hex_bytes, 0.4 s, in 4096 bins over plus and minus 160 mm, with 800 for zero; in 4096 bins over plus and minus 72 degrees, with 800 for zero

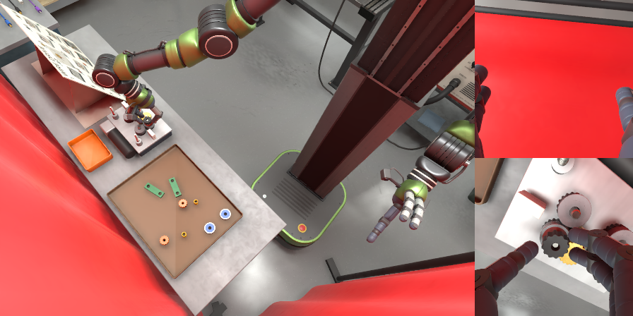R -260 911 581, -1 100 -1, -99 -1 15, 31, tips 0 -25 145, 12 23 147, -12 23 147. L 383 641 141, -66 -7 -74, -5 100 -5, 126, tips 0 75 145, 12 -74 147, -12 -74 147. Base. Camera 1857, 6 90 43, 100 -7 0

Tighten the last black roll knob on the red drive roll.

7F68008078028022CCC17800800800800800800800800800800802804800800800000800800800800800800800800800800800800
